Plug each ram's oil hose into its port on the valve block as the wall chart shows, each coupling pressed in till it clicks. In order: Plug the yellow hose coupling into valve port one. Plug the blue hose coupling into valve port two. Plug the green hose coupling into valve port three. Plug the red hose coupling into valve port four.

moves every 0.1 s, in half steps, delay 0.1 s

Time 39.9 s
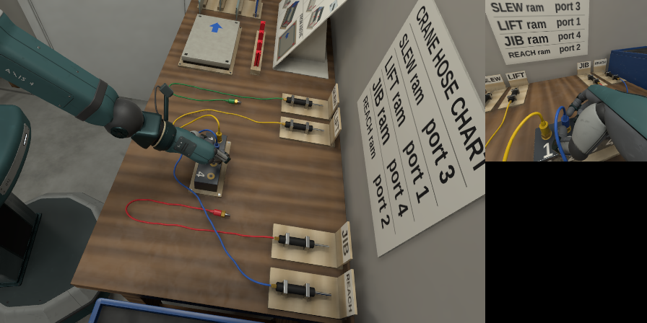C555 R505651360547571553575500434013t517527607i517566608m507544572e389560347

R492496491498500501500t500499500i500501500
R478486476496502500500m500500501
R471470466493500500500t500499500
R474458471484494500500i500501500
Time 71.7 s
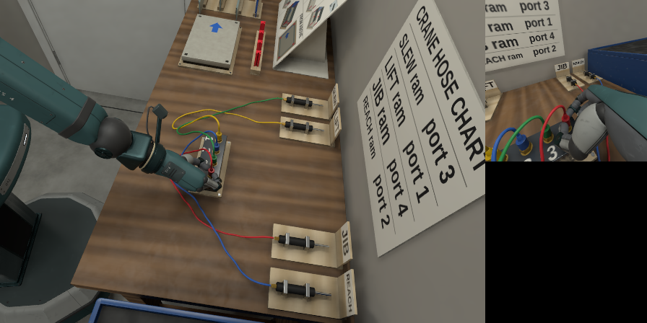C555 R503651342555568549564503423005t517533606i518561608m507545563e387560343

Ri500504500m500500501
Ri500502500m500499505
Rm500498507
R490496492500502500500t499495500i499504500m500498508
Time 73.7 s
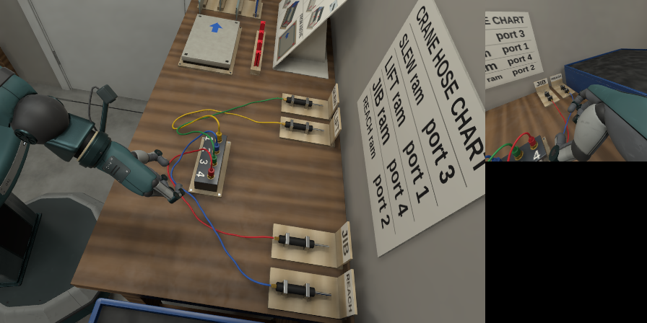C555 R485629326561568541554503416029t516517607i516577608m507544574e359554345

hold
hold
hold
hold
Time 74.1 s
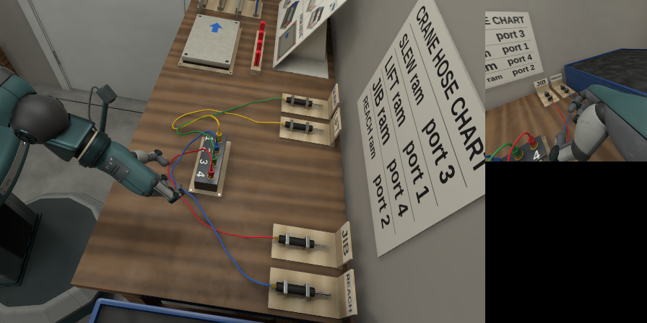C555 R485629326561568541554503416029t516517607i516577608m507544574e359554345

done
